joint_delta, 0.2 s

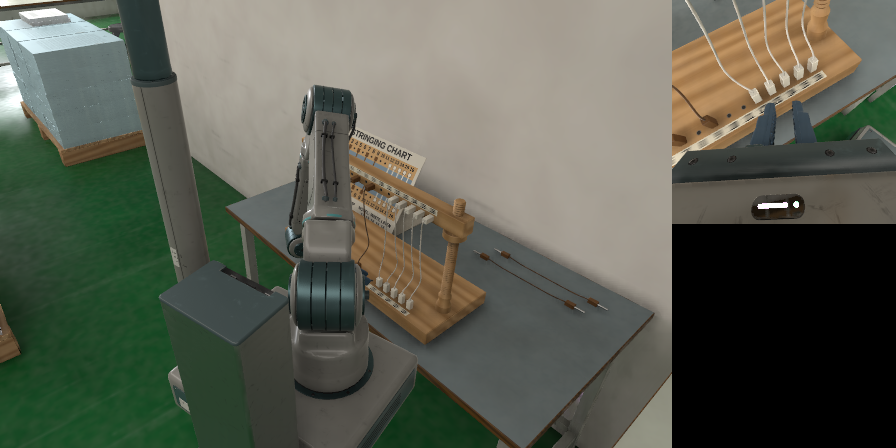R joints -34 56 14 123 -94 59 -3, 448 167 135, 56 -50 -66, -67 -74 -1, 19. Torso joints 611. Base. Camera -422 -363 977, 68 49 -55, 58 -81 0

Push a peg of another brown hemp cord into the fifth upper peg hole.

R561463508552515465514500 T498
